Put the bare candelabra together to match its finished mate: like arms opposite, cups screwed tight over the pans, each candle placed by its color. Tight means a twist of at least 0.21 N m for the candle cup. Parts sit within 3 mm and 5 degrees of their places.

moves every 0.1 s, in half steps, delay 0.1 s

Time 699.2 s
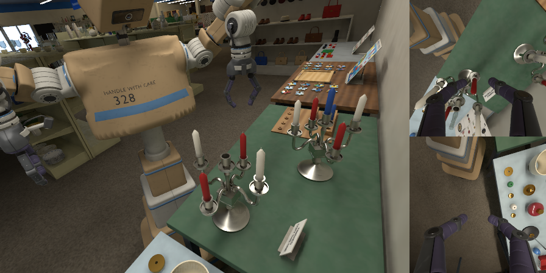C531 R381576349500600500562500422038t500472646i500527647e329500357 L524568410499600500600501506039t500528646i500472646e544487461

L507498507
hold
hold
hold
B499501500
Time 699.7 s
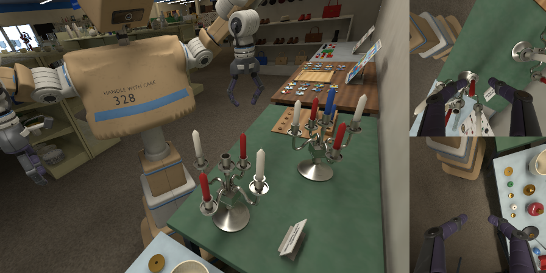C531 R381576349500600500562500422038t500472646i500527647e329500357 L526568412500600499600500501039t500528646i500472646e545487463

B497506500
B494513500
L503498506500500500500 B491519500
B487526500
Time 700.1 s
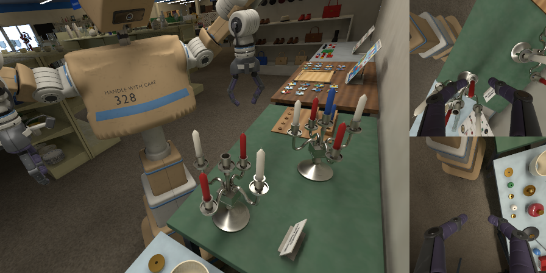C531 R382576350500600500562500422038t500472646i500527647e331500359 L527568413500600500600500501039t500528646i500472646e546487465

B484532500
L501498504 B481538500
B479542500
B476547500
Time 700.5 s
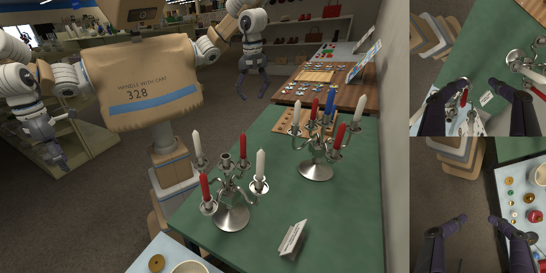C531 R391576362500600500562500422038t500472646i500527647e339500370 L536568425500600500600500501039t500528646i500472646e555487476

B475550500
B473554499
B472556499
B472557500
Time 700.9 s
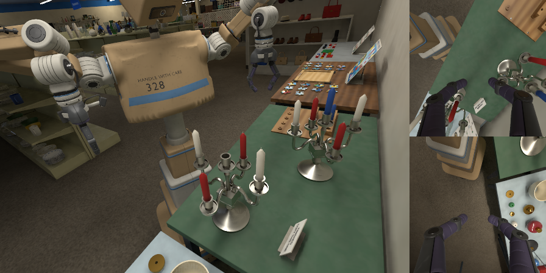C531 R405576380500600500562500422038t500472646i500527647e353500389 L550568443500600500600500501039t500528646i500472646e569487494

B472557500
B471558500
B472556500
B473554500
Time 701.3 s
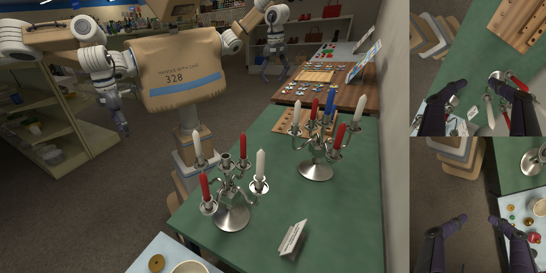C531 R422576401500600500562500422038t500472646i500527647e369500409 L566568464500600500600500501039t500528646i500472646e585487515

B475551500
B476547500
B478543500
B481537500
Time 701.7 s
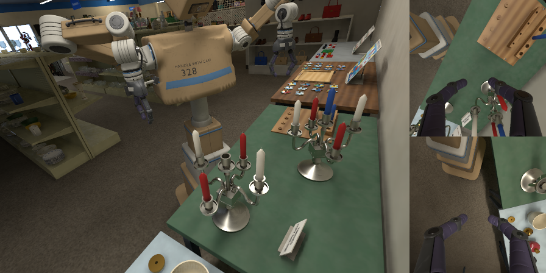C531 R436576420500600500562500422038t500472646i500527647e384500429 L581568483500600500600500501039t500528646i500472646e600487534

B484533500
B487527500
B490520500
B493513500
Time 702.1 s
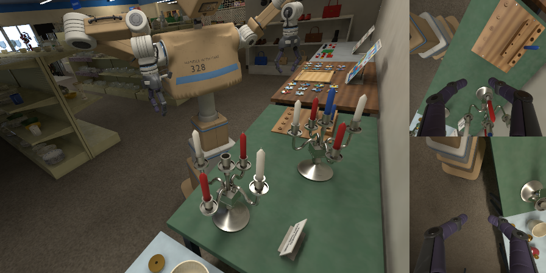C531 R446576433500600500562500422038t500472646i500527647e393500441 L591568496500600499600500501039t500528646i500472646e609487546

hold
hold
hold
hold
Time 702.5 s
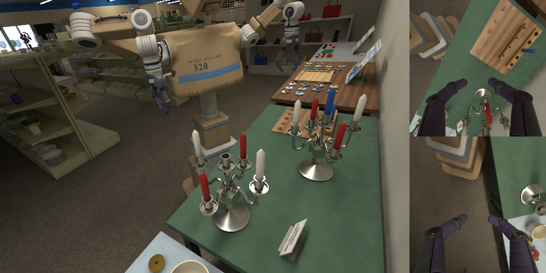C531 R448576436500600500562500422038t500472646i500527647e395500444 L593568498500600500600500501039t500528646i500472646e611487549

hold
L508502506500502500500
L519510507500506500500
L538522506500510500500
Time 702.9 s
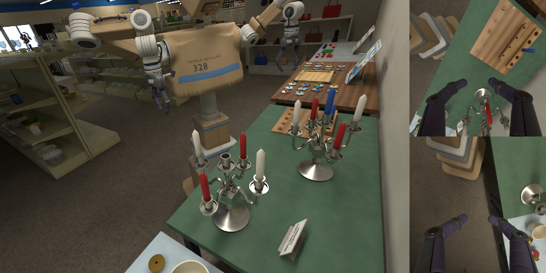C531 R448576436500600500562500422038t500472646i500527647e395500444 L593568498500600500600500500039t500528646i500472646e611488549

L556530509500516500500
L573538513500520500500
L583544514499524499500t500501500
L586546515499524499500
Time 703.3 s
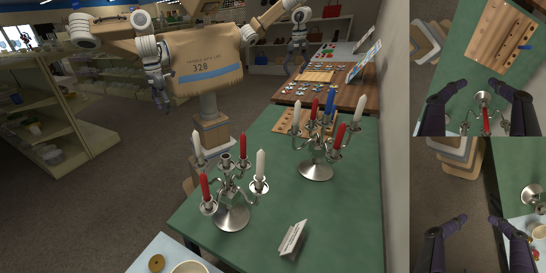C531 R448576435500600500562500422038t500472646i500527647e395500444 L604574500499600500599501490039t500528646i500472646e616493551

L586546515499524499500e519530510
L586548515499524499500e515526505
L584546513499526496500e517534501
L586548515500526497500e520546498
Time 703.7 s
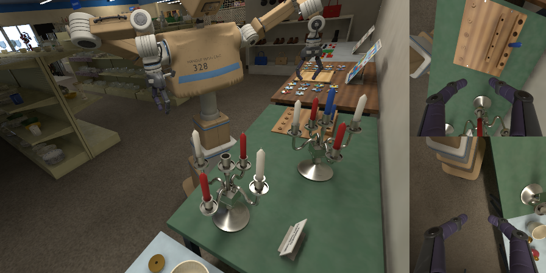C531 R448576435500600500562500422038t500472646i500527647e395500444 L621584502499600500596501473040t500529646i500472646e620500554

L584546513499524499500i500499500e520550495
L587548516499524499500e517544492
L587548516499524496500e515544487
L583550514499522496500e511546479
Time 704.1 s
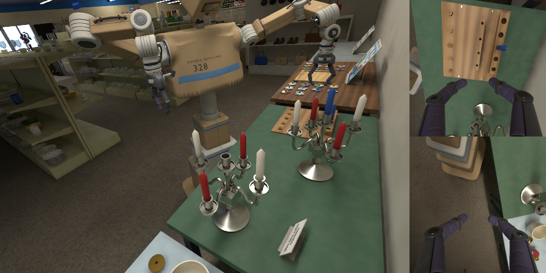C531 R448576435500600500562500422038t500472646i500527647e395500444 L639595505498600500590502456041t500529646i500472646e624509554

L577552511500520497500e509548474
L570554507499514499500e506550462
L562560503e504554459
L551566503e501560456
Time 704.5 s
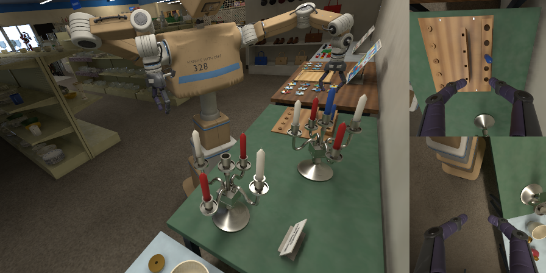C531 R448576435500600500562500422038t500472646i500527647e395500444 L656606507498600500583501444041t500529646i500471646e626519549

L538568501e497560457
L521568500e496558466
L507564499e496552477
L500554497t500496499i500505499
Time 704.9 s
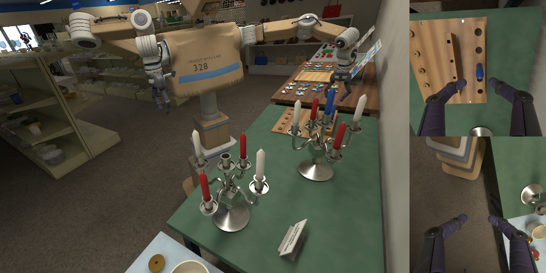C531 R448576435500600500562500422038t500472646i500527647e395500444 L665621508498600500583501444041t500529646i500471646e626531541

L497548497t500498500i500502500
L497536500t500497500i500505500
L497526500t500501501i500499501
L497514500t500497500i500505500
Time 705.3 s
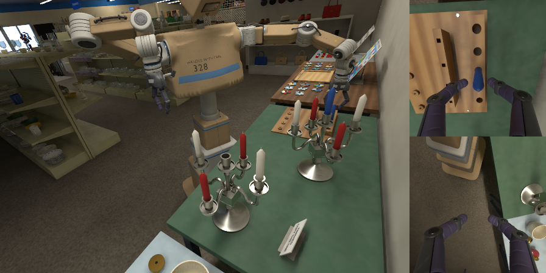C531 R448576435500600500562500422038t500472646i500527647e395500444 L665632507499600500583501444036t500527645i500474646e625538538

L497508500t500500501i500499500
Li500499500
Lt500501500
hold
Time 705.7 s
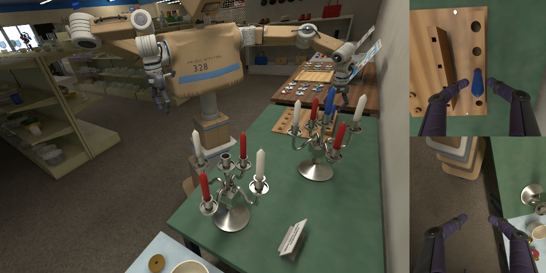C531 R448576435500600500562500422038t500472646i500527647e395500444 L665635507499600500583500444034t500526646i500475646e625540537

hold
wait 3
L494496503
hold
hold
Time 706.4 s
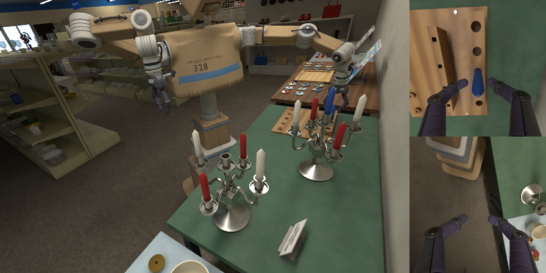C531 R448576435500600500562500422038t500472646i500527647e395500444 L665635507499600500583500444036t500526646i500474646e625540537

hold
L496496501t500499500i500502500
Lt500495499i500508499
L497494500t500498500i500502500
Lt500494498i500508498
L496496501t500498500i500502500
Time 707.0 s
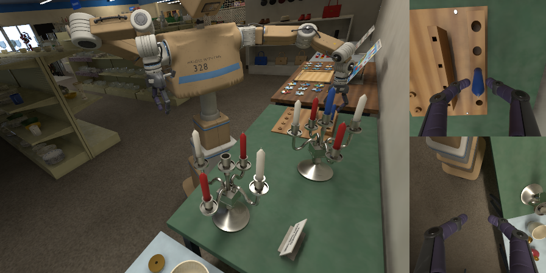C531 R448576435500600500562500422038t500472646i500527647e395500444 L665634507499600500583500444028t500523646i500478646e625540537

Lt500494499i500508498
Lt500502501i500497501
Lt500498501i500502501
Lt500498501i500501502
hold
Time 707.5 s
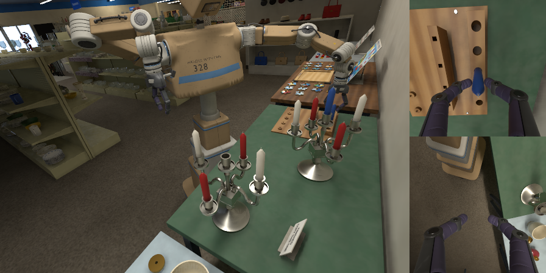C531 R448576435500600500562500422038t500472646i500527647e395500444 L665634507499600500583500444023t500521645i500481646e625540537

Lt500496500i500504500
Lt500499500i500501500
Lt500496498i500507497
Lt500492497i500514495
Lt500488495i500518492
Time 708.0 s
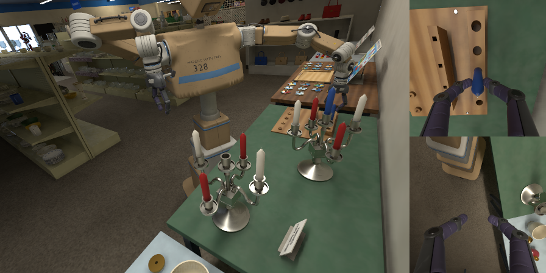C531 R448576435500600500562500422038t500472646i500527647e395500444 L665634507499600500583500444016t500517646i500484646e625540537

Li500517493
hold
L497492503
L497488503
L496480501
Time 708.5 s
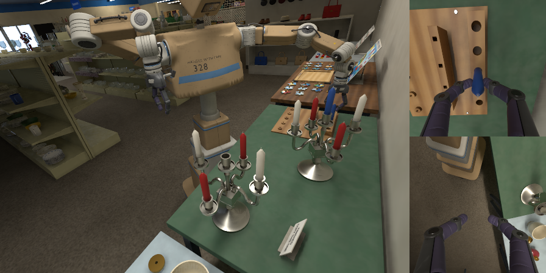C531 R448576435500600500562500422038t500472646i500527647e395500444 L665634507499600500583500444015t500517645i500485646e625540537

L496470501
L496456501
L494446503
L485434508
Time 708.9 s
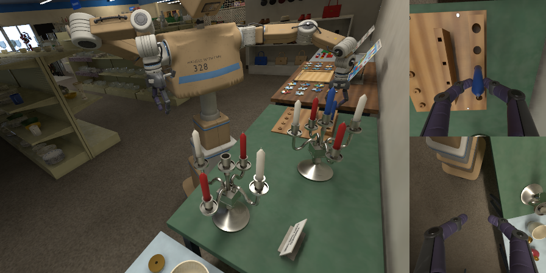C531 R448576435500600500562500422038t500472646i500527647e395500444 L665628507500600499583500444015t500517645i500485646e626536539

L474426516
L462420523
L453418526500496500500
L444420515501486501500e500462545
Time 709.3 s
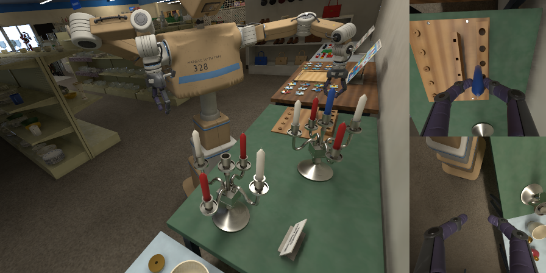C531 R448576436500600500562500422038t500472646i500527647e395500444 L660613510500600499583499444015t500517645i500485646e628528549

L432424502501476501500e496456528
L426428489501470501500e492452512
L420430483501464501500e490450501
L422430482503462503500e486446494
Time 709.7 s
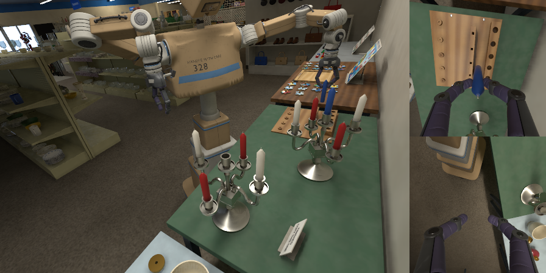C531 R448576435500600500562500422038t500472646i500527647e395500444 L646598509501600499591499459015t500517645i500485646e627519558

L423430483503462503500e482442489
L423430483500462503500e479442489
L422430484500460503500e477442486
L420430483500460503500e471438483
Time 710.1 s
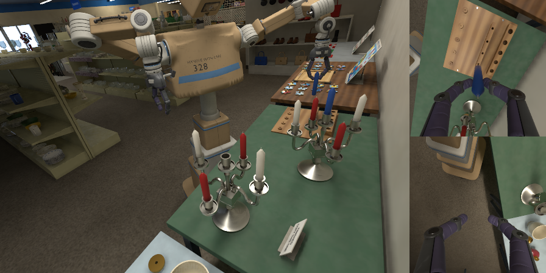C531 R448576435500600500562500422038t500472646i500527647e395500444 L631584506501600499599499485015t500517645i500485646e624508558

L422432482501462501500e466432480
L422432482501462501500e464438478
L419432481501462504500e459438478
L420434480501462504500e459444478
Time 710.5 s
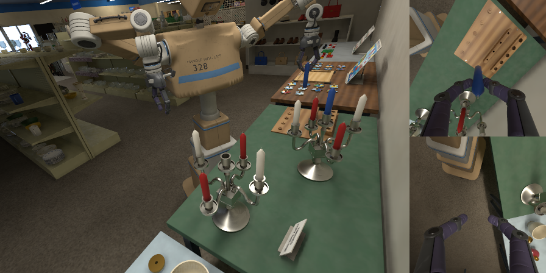C531 R448576435500600500562500422038t500472646i500527647e395500444 L613569501501600499599499515015t500517645i500485646e616492555

L423432480500462503500e460452477
L434442484500466503500e463460480
L448454487500474503500e463462485
L464468492500482503500e471472488
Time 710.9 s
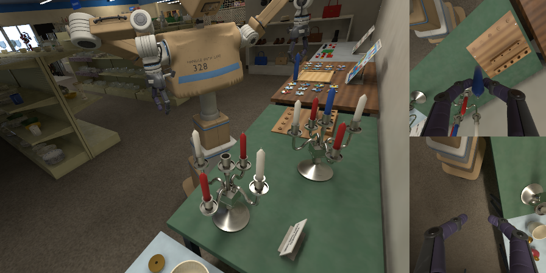C531 R448576435500600500562500422038t500472646i500527647e395500444 L600557498501600499593500538015t500517645i500485646e608483552

L478478496501490501500
L490490501501496501500
hold
hold
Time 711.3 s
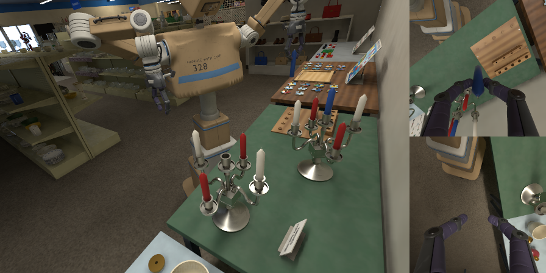C531 R448576435500600500562500422038t500472646i500527647e395500444 L597555497500600500591500542015t500517645i500485646e605481551

L500498503499500501500
hold
hold
hold
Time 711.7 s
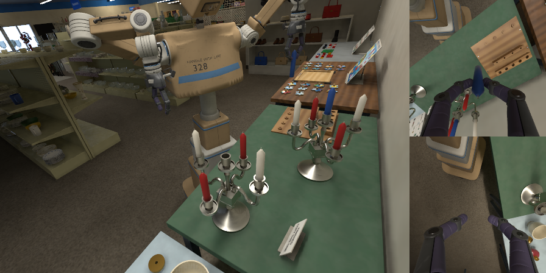C531 R448576435500600500562500422038t500472646i500527647e395500444 L597555497500600499591501542015t500517645i500485646e606481552

hold
hold
L500498503
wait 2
B501498500
B504493500
B508485500
B512476500
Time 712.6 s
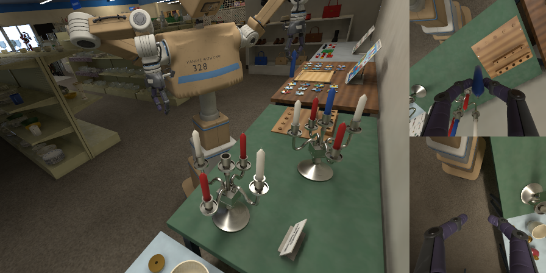C531 R447576434500600500562500422038t500472646i500527647e395500443 L597555496499600499591501542015t500517645i500485646e605481550

B516467500
B521460500
B524454500
B528446499
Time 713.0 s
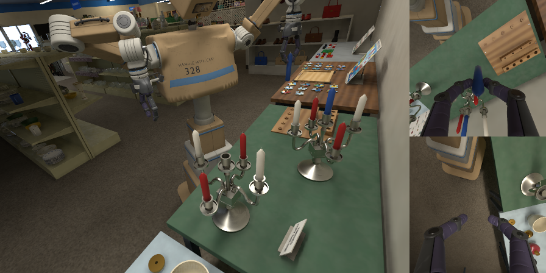C531 R437576421500600500562500422038t500472646i500527647e386500431 L586555482500600499591501542015t500517645i500485646e596481539

L497498500 B529443499
B532439500
B533437500
B533435499
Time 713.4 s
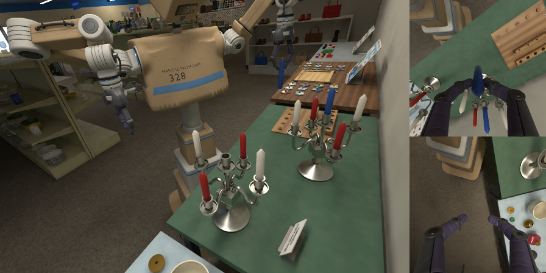C531 R421576399500600500562500422038t500472646i500527647e370500410 L570555460500600499591501542015t500517645i500485646e581481518

B533435499
B533437500
B532439500
B529442500
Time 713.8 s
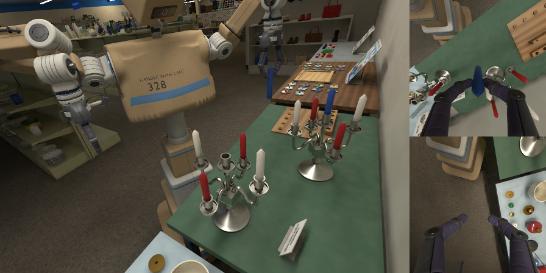C531 R402576375500600500562500422038t500472646i500527647e352500387 L552555436500600499591500542015t500517645i500485646e563481494

B526448500
B524453500
B521460499
B516469499
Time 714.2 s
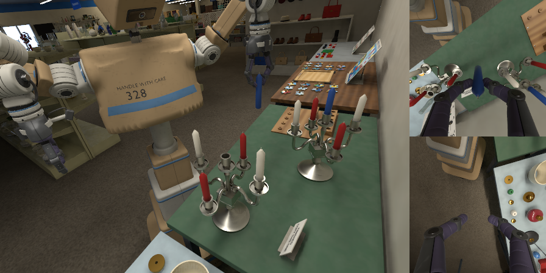C531 R388576356500600500562500422038t500472646i500527647e337500367 L537555417500600499591500542015t500517645i500485646e548481474

B512477500
B508485500
B503493500
hold
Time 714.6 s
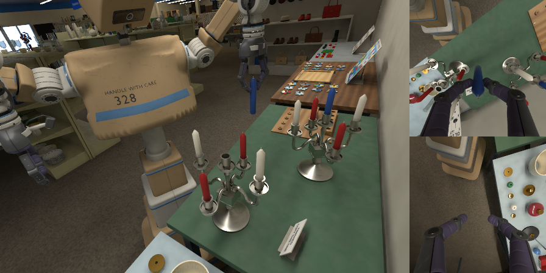C531 R382576349500600500562500421038t500472646i500527647e330500358 L532555409500600500591500542015t500517645i500485646e541481465

hold
hold
hold
L493496493500496500500
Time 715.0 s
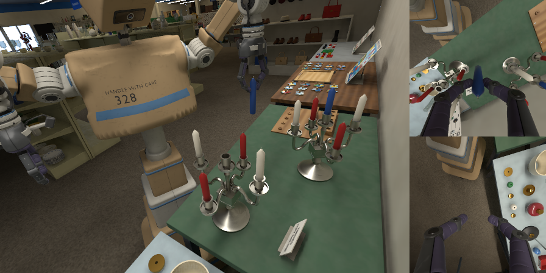C531 R382576349500600500562500422038t500472646i500527647e330500357 L532555410500600499591501542015t500517645i500485646e540481464

L487494485500492500500
L473492470500484500500
L461490454500476500500
L452490438500470500500
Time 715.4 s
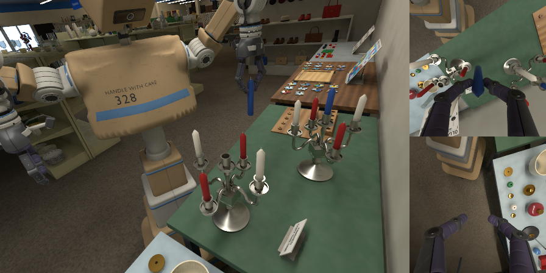C531 R382576349500600500562500422038t500472646i500527647e330500357 L528554405500600500587500550015t500517645i500485646e539480461

L447490429499466501500
L443494425499464501500e446492428
L443498425497466500500e437492430
L447502426499468499500e440500430
